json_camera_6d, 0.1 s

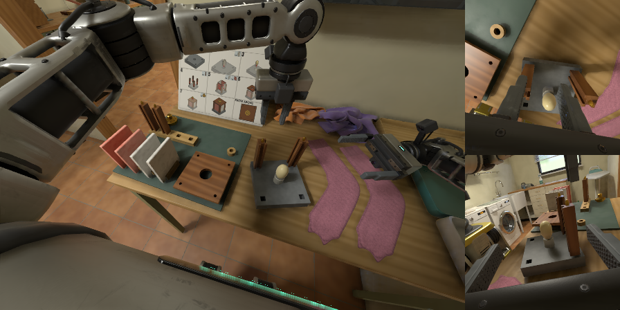R 325 2 413, -100 4 -2, -4 -79 62, 110. L 109 -97 419, 1 61 79, 100 2 -2, 40. Base. Head 14 52. Camera 468, 0 -62 -79
{"right": {"position": [0.325, 0.002, 0.413], "rotation": [-0.007, -0.617, -0.787, -0.043, -0.786, 0.616], "gripper": 0.110}, "left": {"position": [0.109, -0.097, 0.419], "rotation": [0.029, -0.792, 0.609, 1.000, 0.020, -0.023], "gripper": 0.040}, "base": [0.000, 0.000, 0.000], "head": [0.245, 0.906]}

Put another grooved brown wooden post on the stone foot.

{"right": {"position": [0.326, 0.002, 0.412], "rotation": [-0.007, -0.617, -0.787, -0.043, -0.786, 0.616], "gripper": 0.110}, "left": {"position": [0.063, -0.109, 0.430], "rotation": [0.069, -0.787, 0.613, 0.998, 0.056, -0.040], "gripper": 0.040}, "base": [0.000, 0.000, 0.000], "head": [0.245, 0.906]}
